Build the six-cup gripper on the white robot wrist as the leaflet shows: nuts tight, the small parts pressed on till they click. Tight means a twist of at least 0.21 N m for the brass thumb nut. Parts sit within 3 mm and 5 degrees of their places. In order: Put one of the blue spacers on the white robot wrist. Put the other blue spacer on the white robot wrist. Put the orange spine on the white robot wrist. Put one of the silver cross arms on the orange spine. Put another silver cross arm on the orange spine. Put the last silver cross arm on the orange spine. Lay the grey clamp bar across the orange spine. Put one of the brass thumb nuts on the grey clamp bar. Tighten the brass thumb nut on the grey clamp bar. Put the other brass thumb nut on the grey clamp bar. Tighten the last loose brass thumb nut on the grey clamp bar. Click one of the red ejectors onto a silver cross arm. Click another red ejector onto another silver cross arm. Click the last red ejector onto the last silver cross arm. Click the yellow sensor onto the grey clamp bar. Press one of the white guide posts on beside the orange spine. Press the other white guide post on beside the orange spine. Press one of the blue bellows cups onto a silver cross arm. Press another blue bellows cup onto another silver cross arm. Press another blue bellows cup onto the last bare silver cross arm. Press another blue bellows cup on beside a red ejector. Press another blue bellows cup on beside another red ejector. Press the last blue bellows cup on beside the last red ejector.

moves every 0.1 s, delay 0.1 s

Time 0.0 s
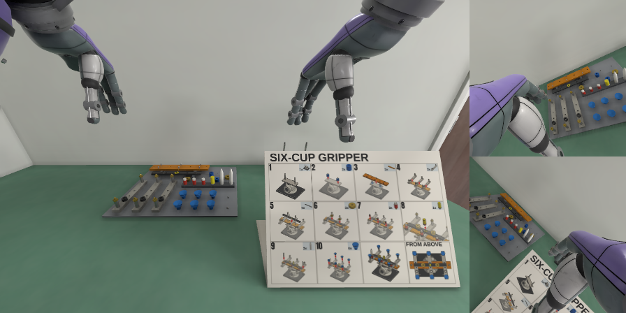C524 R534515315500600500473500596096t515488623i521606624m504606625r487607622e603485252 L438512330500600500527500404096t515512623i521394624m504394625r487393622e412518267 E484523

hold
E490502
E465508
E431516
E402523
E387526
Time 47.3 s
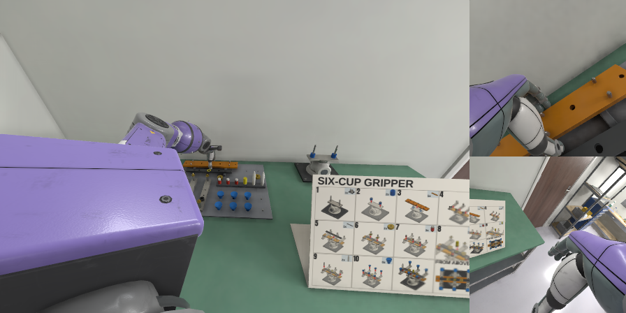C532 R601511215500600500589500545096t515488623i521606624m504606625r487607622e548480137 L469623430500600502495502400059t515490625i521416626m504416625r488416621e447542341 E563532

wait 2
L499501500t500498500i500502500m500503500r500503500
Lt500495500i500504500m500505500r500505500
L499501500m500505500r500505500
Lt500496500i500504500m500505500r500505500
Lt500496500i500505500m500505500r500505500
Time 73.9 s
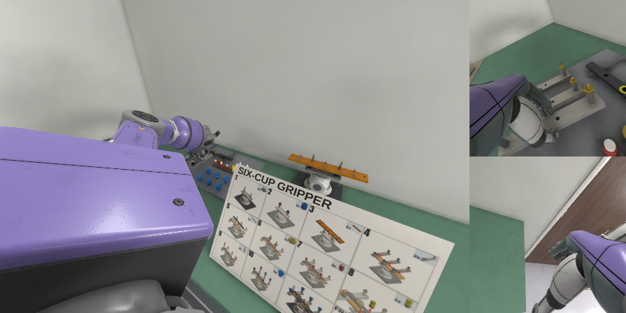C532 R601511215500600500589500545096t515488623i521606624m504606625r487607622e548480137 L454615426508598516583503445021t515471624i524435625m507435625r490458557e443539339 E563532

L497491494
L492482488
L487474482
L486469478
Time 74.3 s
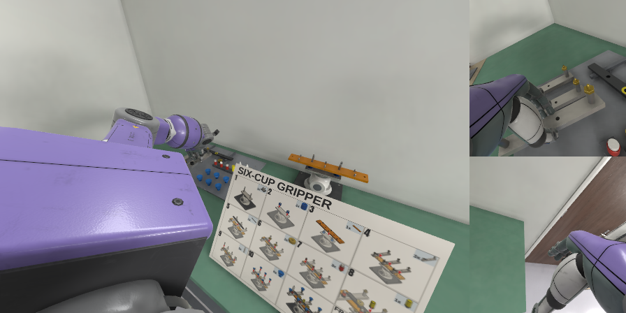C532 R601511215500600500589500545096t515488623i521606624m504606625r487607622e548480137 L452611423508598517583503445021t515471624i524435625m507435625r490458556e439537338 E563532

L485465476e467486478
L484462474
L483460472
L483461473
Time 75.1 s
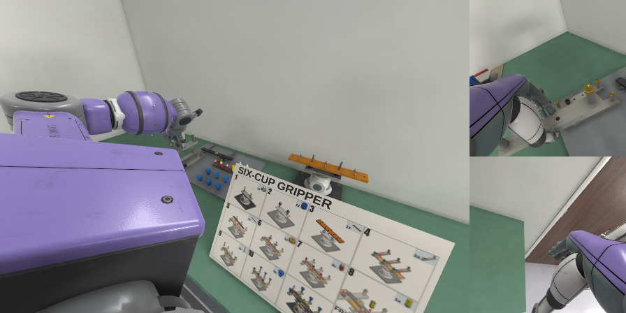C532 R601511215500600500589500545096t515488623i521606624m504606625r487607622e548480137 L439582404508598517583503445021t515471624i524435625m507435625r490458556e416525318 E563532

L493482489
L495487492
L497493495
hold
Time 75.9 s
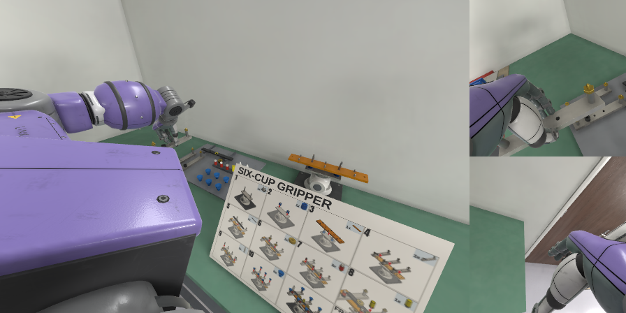C532 R601511215500600500589500545096t515488623i521606624m504606625r487607622e548480137 L436574398508598516583503445021t516471624i524435625m507435625r490457556e411523313 E563532

B509488473
B515480455
B519474442
L504498499 B520472436
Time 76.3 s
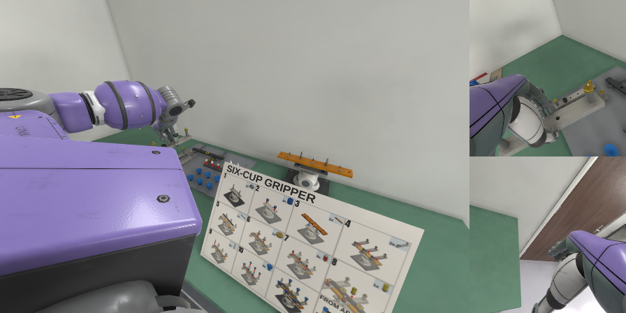C532 R601511215501600500589500545096t515488623i521606624m504606625r487607622e549480137 L436575398508598516583502445021t516470624i524435625m507435625r490457556e413523312 E563532

B519472438
B516477449
B511484464
B505493482
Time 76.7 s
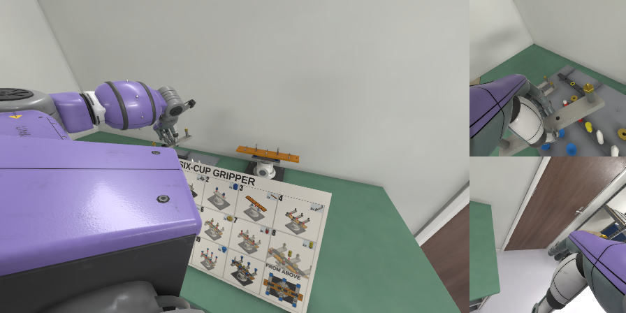C532 R601511215500600500589500545096t515488623i521606624m504606625r487607622e548480137 L436574398508598516583503445021t516470624i524435625m507435625r490457556e411523313 E563532

B505496488
B510493477
B518486458
B524480443
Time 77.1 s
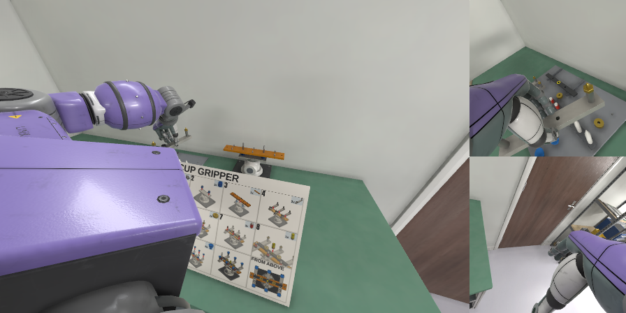C532 R601511215501600500589500545096t515488623i521606624m504606625r487607622e550480137 L436575398508598516583502445021t516470624i524435625m507435625r490457556e413523312 E563532

B527478437
B526479439
B522482449
B516487463
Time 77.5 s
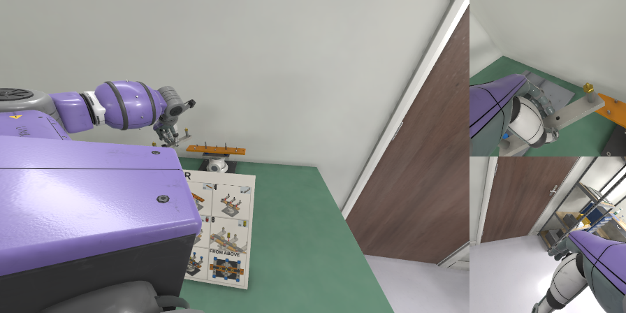C532 R601512215500600500589500545096t515488623i521606624m504606625r487607622e548480137 L436574398508598516583503445021t516470624i524435625m507435625r490457556e411523313 E563532

B507494483
hold
hold
hold
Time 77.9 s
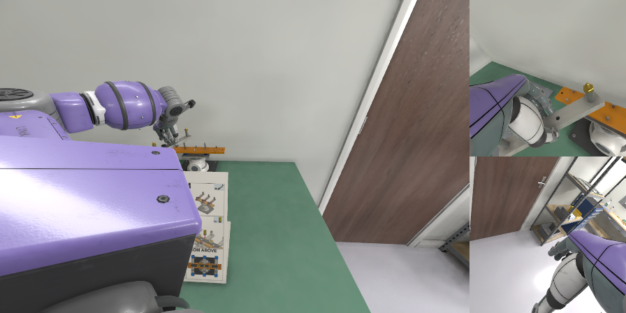C532 R601512215500600500589500545096t515488623i521606624m504606625r487607622e548480137 L436574398507598516583503445021t516470624i524435625m507435625r490457556e411523313 E563532

hold
hold
hold
hold
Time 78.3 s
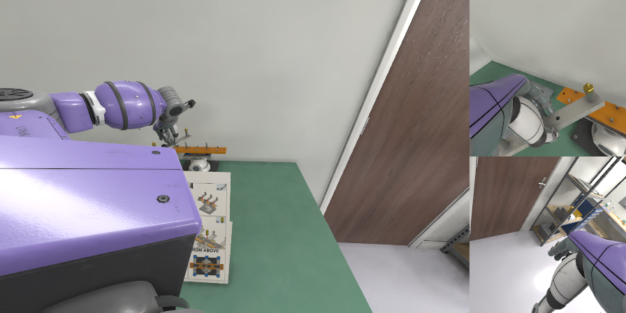C532 R601511215500600500589500545096t515488623i521606624m504606625r487607622e548480137 L436574398508598516583503445021t516470624i524435625m507435625r490457556e411523313 E563532

hold
hold
L502489501500499500500
L506479503500498500500
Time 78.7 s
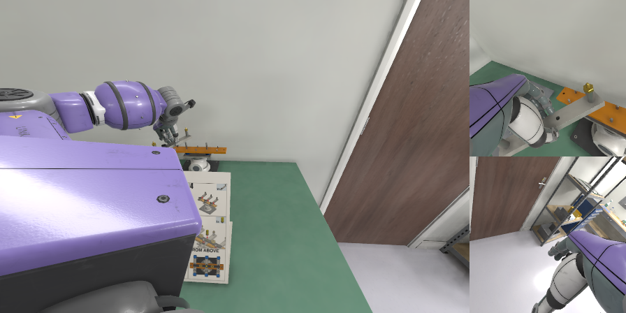C532 R601511215500600500589500545096t515488623i521606624m504606625r487607622e548480137 L436575398508598516583503445021t516470624i524435625m507435625r490457556e412523313 E563532

L519478510500494500500
L533484517499490500500
L542495521499487500500
L545504523499485500500
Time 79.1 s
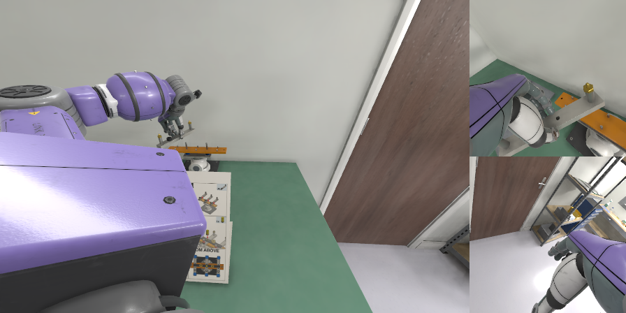C532 R601511215500600500589500545096t515488623i521606624m504606625r487607622e548480137 L443567402507598517587502452021t516470624i524435625m507435625r490457556e418523320 E563532

L544511524500485501500
L543514524500485501500
L544516525500485500500
L543516525500486500500
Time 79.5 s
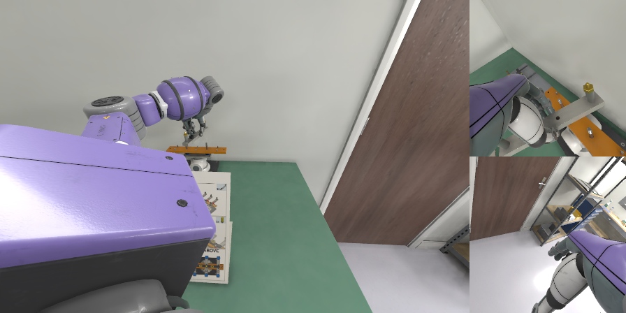C532 R601511215500600500589500545096t515488623i521606624m504606625r487607622e548480137 L461570412503599516596502472021t516470624i524435625m507435625r490457556e439532337 E563532

L539519522500487500500
L531521517501489501500
L520522511501493501500
L511521506
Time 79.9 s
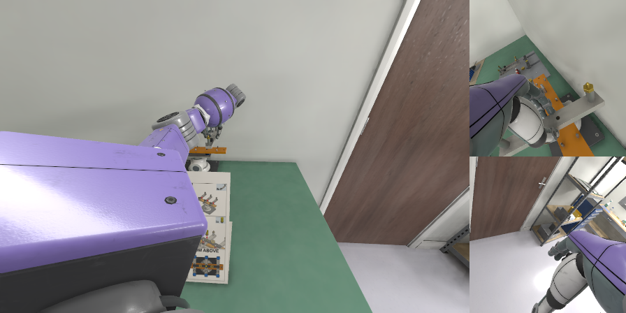C532 R601511215500600500589500545096t515488623i521606624m504606625r487607622e548480137 L477579421500599515600501490021t516470624i524435625m507435625r490457556e466542345 E563532

L504516503501499500500e506503499
L500510501
L499506501
L500504501
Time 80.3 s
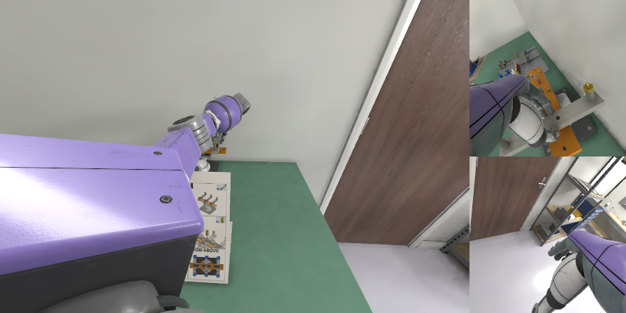C532 R601511215500600500589500545096t515488623i521606624m504606625r487607622e548480137 L480586422499599516600502493021t516470624i524435625m507435625r490457556e472544346 E563532

L500501500
hold
hold
Lt501480493m499509497
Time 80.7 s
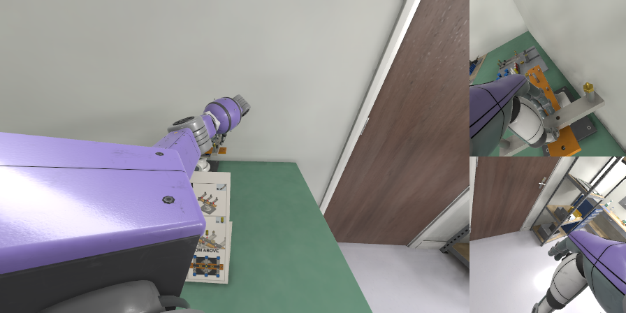C532 R601511215500600500589500545096t515488623i521606624m504606625r487607622e548480137 L480587422499599516600502493021t516470624i524435625m507435625r490457556e471544346 E563532

hold
hold
L499502501
L499504501
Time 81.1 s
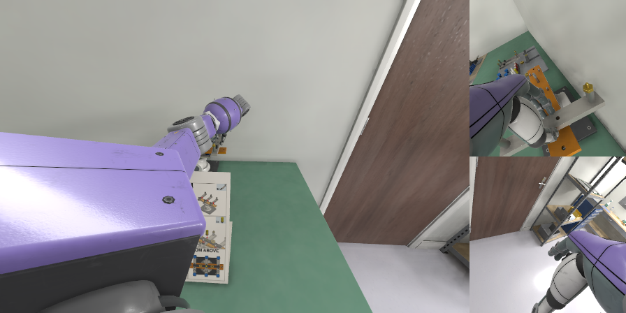C532 R601511215500600500589500545096t515488623i521606624m504606625r487607622e548480137 L480587423499599516600502493021t515470624i524435625m506434625r490457556e471544346 E563532

L499506501
L500505501
L500504500
L499503499
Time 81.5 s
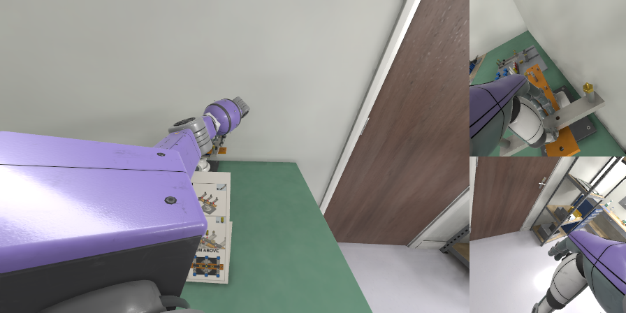C532 R601511215500600500589500545096t515488623i521606624m504606625r487607622e548480137 L479589423500599516600502493021t515470624i524435625m506434625r490457556e472545345 E563532

L499502499
L500501500
L500501500
L500500500
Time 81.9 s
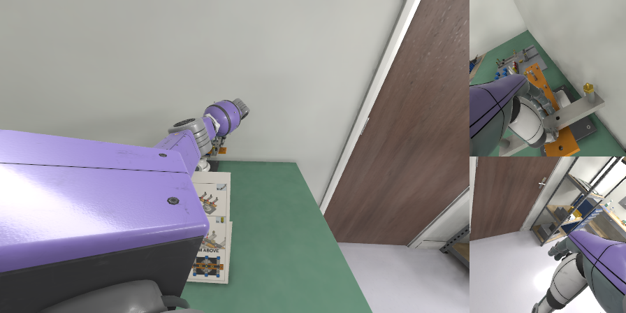C532 R601511215500600500589500545096t515488623i521606624m504606625r487607622e548480137 L479591423499599516600502493021t515470624i524435625m506435625r490457556e472546345 E563532

hold
hold
hold
L500501500
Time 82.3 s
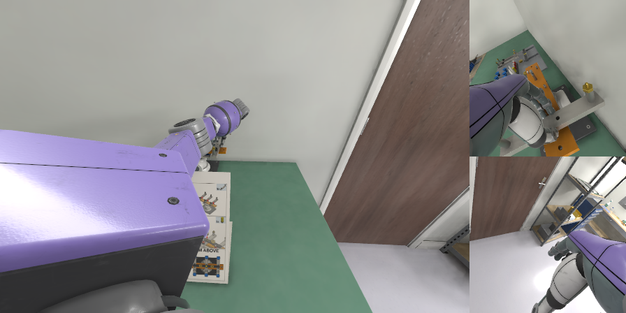C532 R601511215500600500589500545096t515488623i521606624m504606625r487607622e548480137 L479591423499599516600502493021t515470624i524435625m506435625r490457556e472546345 E563532

L500504500
L500505500
L500505500
hold
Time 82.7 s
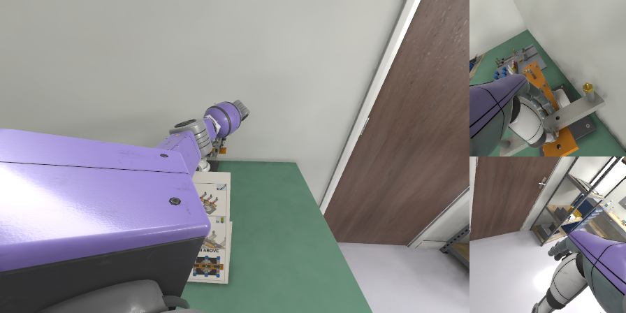C532 R601511215500600500589500545096t515488623i521606624m504606625r487607622e548480137 L479593423499599516600502493021t515470624i524435625m506435625r490457556e472546345 E563532

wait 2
L500501500t501485495i499508498m500507497
Lt500495499i499503499m500503499
Lt500501500i500499500m500499500
Lt500501500i500498500m500498500
Lt500501500i500498500m500498500
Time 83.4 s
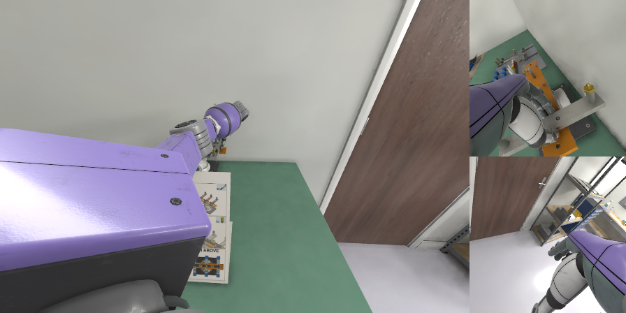C532 R601511215500600500589500545096t515488623i521606624m504606625r487607622e548480137 L479593423499599516600502493024t515472624i524433625m506434625r490457556e472547345 E563532

Lt500502500i500498500m500497500
L500500500t500503500i500497500m500496500
Li500498500m500496501
Li500501500m500497501
Li500501500
L500499500m499498501
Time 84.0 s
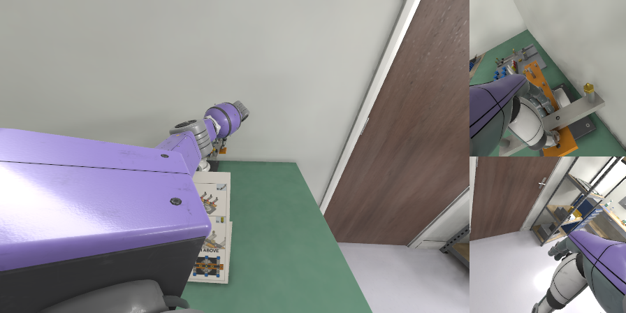C532 R601511215500600500589500545096t515488623i521606624m504606625r487607622e548480137 L479593423499599516600502493030t515475624i524431625m506430625r490457556e472547345 E563532

L503489500500502500500
L507479499500505500500m500499500
L514477498500510500500t500502500i500499500m501501499r500502504
L518481498500513501500r500501505
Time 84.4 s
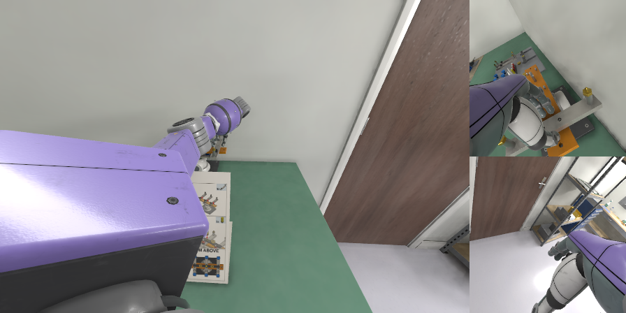C532 R601511215500600500589500545096t515488623i521606624m504606625r487607622e548480137 L481588423500599516599502489031t515475624i524431625m506428626r490457556e471545345 E563532

L521486499500515501500i500499500r500501505
L521489499499515500500r500501506
L523489499499517500500i500499500
L525488499500518500500r500501504
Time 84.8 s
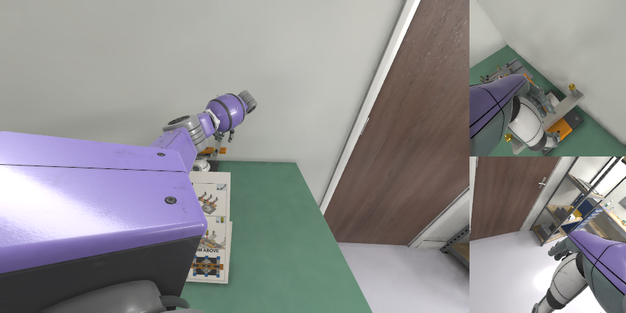C532 R601511215500600500589500545096t515488623i521606624m504606625r487607622e548480137 L490582422503599515594502467033t515477624i524430625m506429625r490459563e469544345 E563532

L527488499500519500500
L527487498500519500500
L525488497500518500500e497495500
L522490498500516500500e498495500
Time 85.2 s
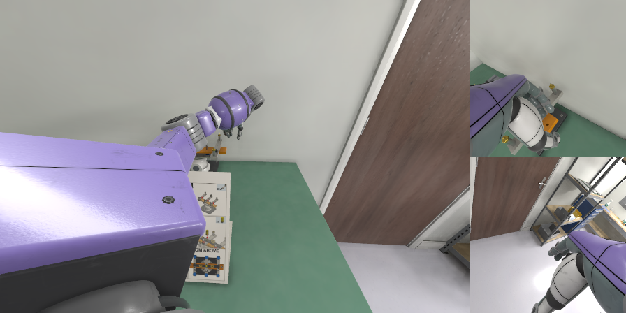C532 R601511215500600500589500545096t515488623i521606624m504606625r487607622e548480137 L501576421506599514582503443033t515477624i524429625m506429625r490460566e468543346 E563532

L520492498500514499500e500496501
L518493499501512499500
L513494499501509499500
L510495500500507500500
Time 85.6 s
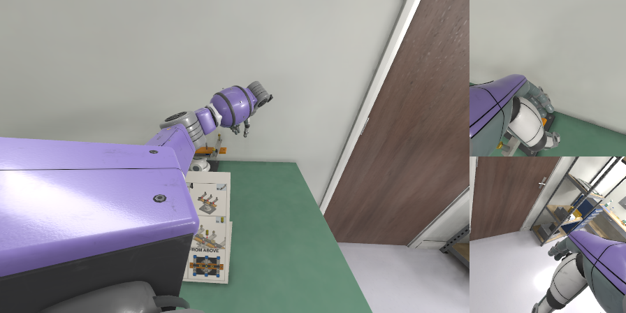C532 R601511215500600500589500545096t515488623i521606624m504606625r487607622e548480137 L509573421509599513570503428033t515477624i524429625m506429625r490460566e468541346 E563532

hold
hold
hold
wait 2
B497502505
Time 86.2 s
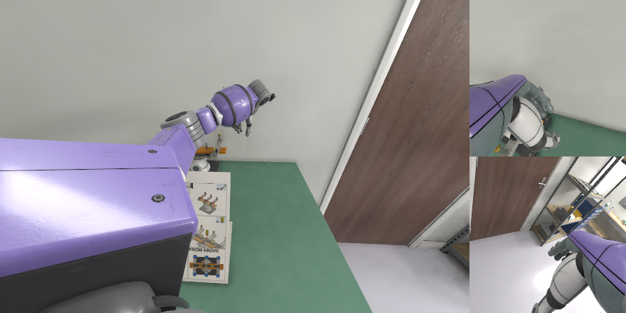C532 R601511215500600500589500545096t515488623i521606624m504606625r487607622e548480137 L511572421510599513566503425033t515477624i524429625m506429625r490460566e468541346 E563532

B489508519
B478515538
B469520551
L495500501 B465521556
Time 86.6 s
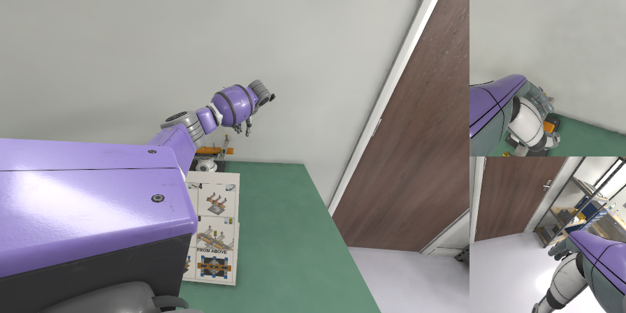C532 R601512215499600500589500545096t515488623i521606624m504606625r487607622e547480137 L511572421509599513567504425033t515477624i524429625m506429625r490460566e467541346 E563532

B468519551
B478514536
B490507518
B494506513
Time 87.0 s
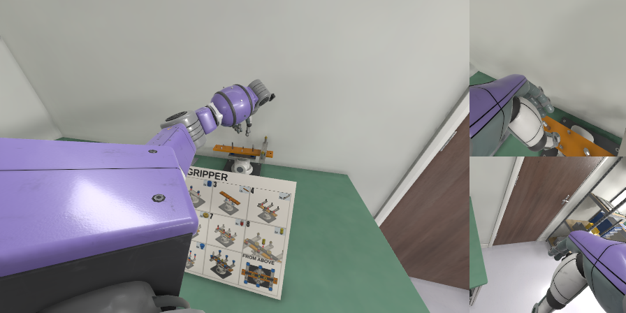C532 R601511215500600500589500545096t515488623i521606624m504606625r487607622e549480137 L511572421510599513566503425033t515477624i524429625m506429625r490460566e469541346 E563532

B489511524
B480520541
B473526552
B472527553
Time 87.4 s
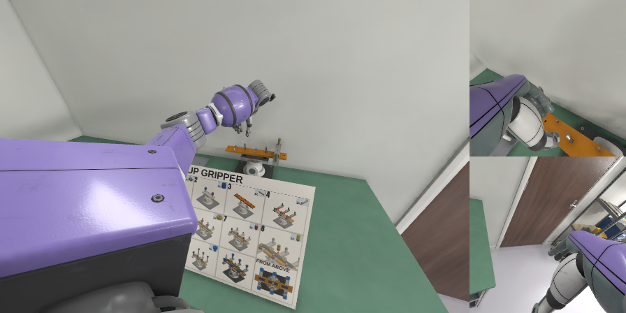C532 R601512215499600500589501545096t515488623i521606624m504606625r487607622e547480138 L511572421509599513567504425033t515477624i524429625m506429625r490460566e466541346 E563532

B476522545
B484515530
B493507514
B496506512
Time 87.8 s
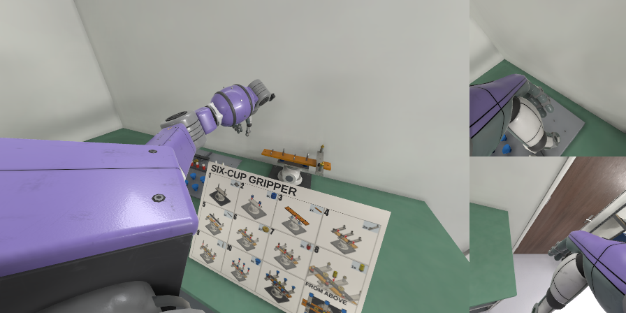C532 R601511215500600500589500545096t515488623i521606624m504606625r487607622e549480137 L511572421510599512566503425033t515477624i524429625m506429625r490460566e469541345 E563532

B492513522
B485522537
B480528547
B479529549
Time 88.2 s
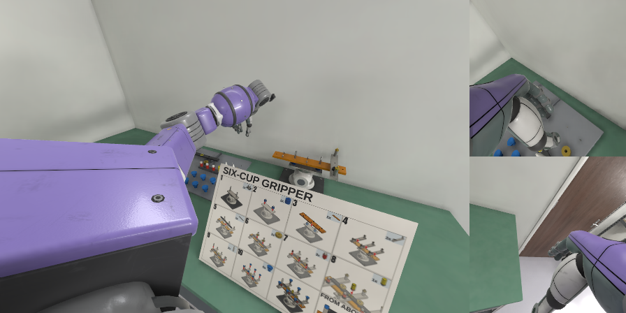C532 R601512215499600500589500545096t515488623i521606624m504606625r487607622e547480138 L511572421509599513566504425033t515477624i524429625m506429625r490460566e467541346 E563531

B481526543
B486519532
B493510519
B497505509
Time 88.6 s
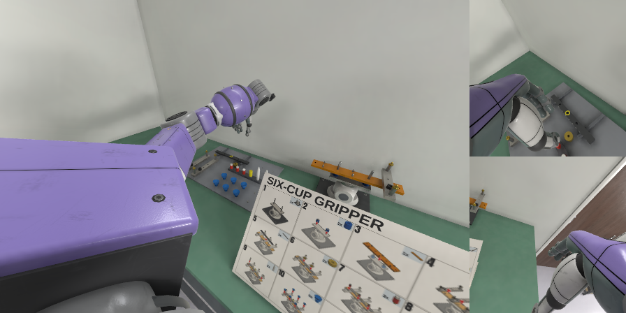C532 R601511215500600500589500545096t515488623i521606624m504606625r487607622e549480137 L511572421510599512566503425033t515477624i524429625m506429625r490460566e468541345 E563532

B497508513
B493517525
B490524538
B487529545
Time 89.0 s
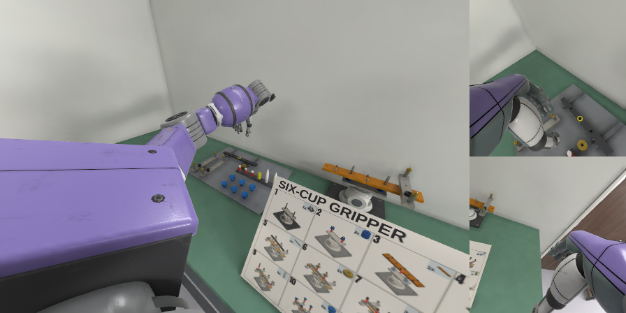C532 R601512215500600500589500545096t515488623i521606624m504606625r487607622e547480138 L511572421509599513566504425033t515477624i524429625m506429625r490460566e467541347 E563531

B487530546
B488528542
B491522533
B494514522
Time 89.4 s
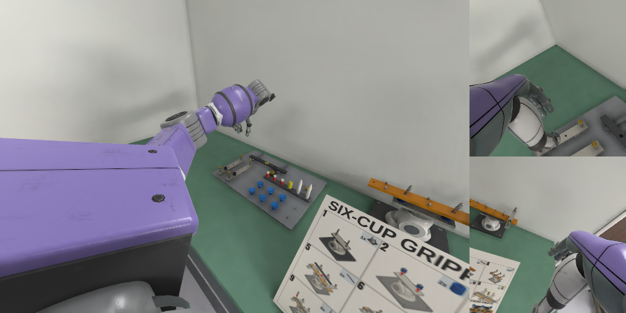C532 R601511215500600500589500545096t515488623i521606624m504606625r487607622e549480137 L511572421510599512567503425033t515477624i524429625m506429625r490460566e468541345 E563532

hold
hold
hold
hold
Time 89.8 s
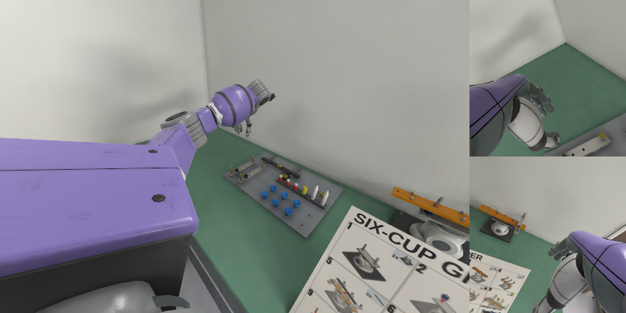C532 R601511215500600500589500545096t515488623i521606624m504606625r487607622e548480137 L511572421510599512566503425033t515477624i524429625m506429625r490460566e468541346 E563532

hold
hold
hold
hold
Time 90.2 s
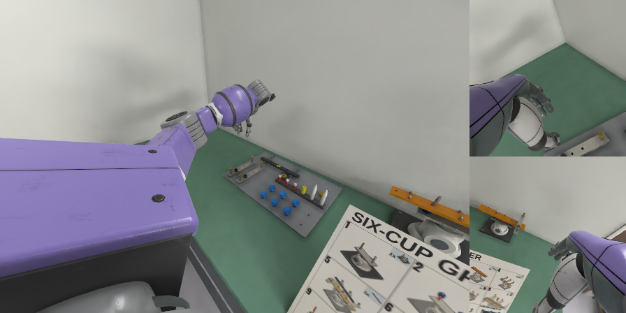C532 R601511215500600500589500545096t515488623i521606624m504606625r487607622e548480137 L511572421510599513566503425033t515477624i524429625m506429625r490460566e468541345 E563532

hold
hold
R504500490500501500500 L503504497t500503500i500497500m500497500
R510501479500502500500 L506509494
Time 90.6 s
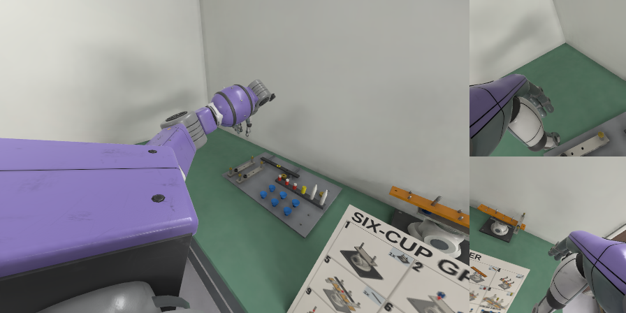C532 R601511215500600500589500545096t515488623i521606624m504606625r487607622e548480137 L511572421510599513567503425033t515477624i524429625m506429625r490460566e468541346 E563532

R516502468500503500500 L508518491
R519502462500504500500 L509527490
R519499456500505500500 L508533490
R518497452500505500500 L507535491
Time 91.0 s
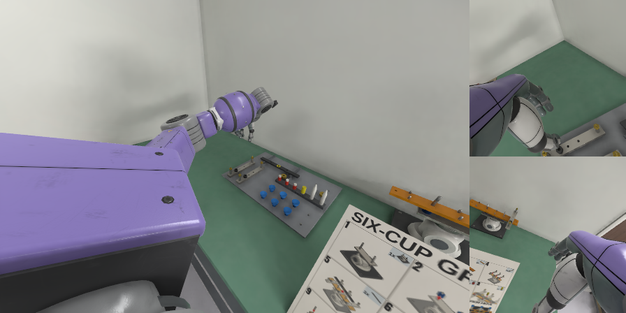C532 R607512204500600500591500541096t515488623i521606624m504606625r487607622e549486131 L514579418509599513567503425039t515480624i524426625m506426625r490460566e467544346 E563532

R515497449499505500500 L507537491
R512499450499505500500 L508537490
R509500452499505500500 L509540489
R507501456499505500500 L508540488
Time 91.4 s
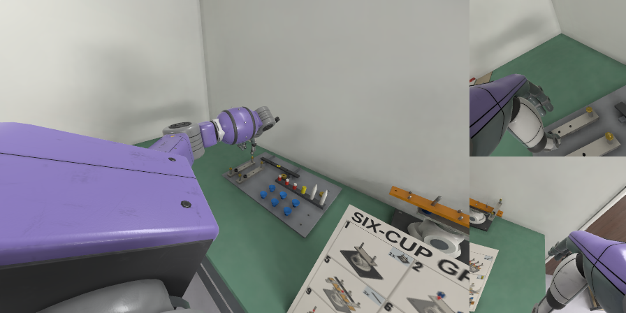C532 R613511183500600501594500535096t515488623i521606624m504606625r487607622e548496122 L517594414510599513567503425039t515480624i524426625m506426625r490460566e467548345 E563532

R505500463499504500500 L507536490
R504500469499503500500 L506531492e505508499
R503500477499502500500 L505523495
R502500484 L504514497
